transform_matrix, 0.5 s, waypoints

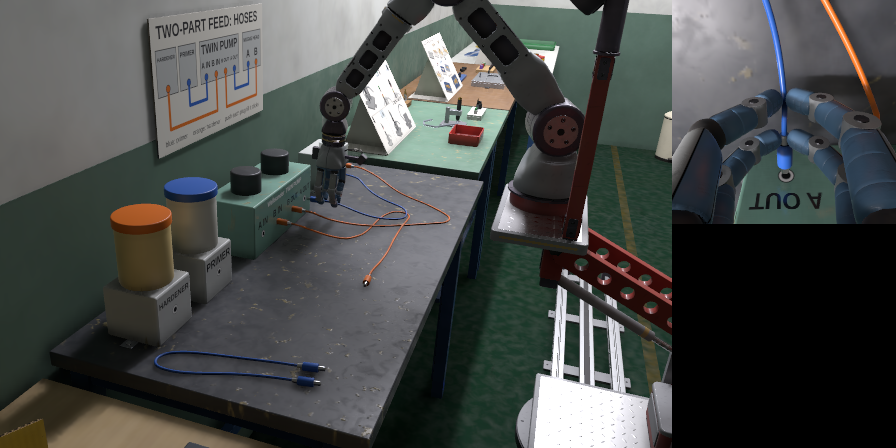R 796 121 58, 4 1 -100, -2 100 1, 2, tips 18 -8 147, 18 9 148, -18 10 146, -18 -10 146. Base. Camera 280 1584 654, 29 -87 -39, -94 -33 4
matrix: -0.999 -0.016 0.035 0.796 -0.015 1.000 0.008 0.121 -0.035 0.008 -0.999 0.058; gripper: 0.002; thumb: 0.018 -0.008 0.147; index: 0.018 0.009 0.148; middle: -0.018 0.010 0.146; ring: -0.018 -0.010 0.146
base: 0.000 0.000 0.000

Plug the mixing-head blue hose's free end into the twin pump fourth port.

matrix: -0.999 -0.016 0.036 0.805 -0.015 1.000 0.008 0.123 -0.036 0.008 -0.999 0.058; gripper: 0.000; thumb: 0.018 -0.001 0.145; index: 0.018 0.000 0.144; middle: -0.018 0.005 0.144; ring: -0.018 -0.005 0.144
